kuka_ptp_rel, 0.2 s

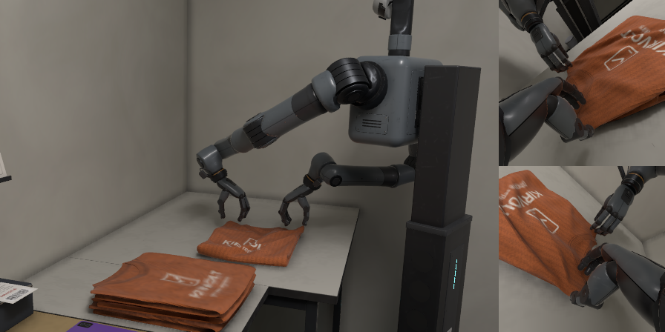R joints -3 15 -60 108 -17 -70 43, 360 39 56, -9 -5 -99, 93 36 -10, 45, tips 16 16 123, 26 77 124, 6 77 124, -15 78 121. L joints 54 23 -56 47 89 -91 -121, 560 149 56, 5 4 -100, 83 55 7, 45, tips 17 -16 124, 26 -77 125, 6 -78 125, -15 -78 121. Torso joints 790. Base. Camera -595 1379 550, 65 -74 -18, -75 -66 3

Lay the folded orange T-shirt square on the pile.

R: PTP_REL {A1 0.11, A2 -0.09, A3 0.08, A4 -1.89, A5 -0.08, A6 1.72, A7 0.50}
R: GRIP(45.9)
L: PTP_REL {A1 0.39, A2 -2.16, A3 -0.31, A4 -4.08, A5 -0.45, A6 0.83, A7 -2.04}
L: GRIP(45.0)
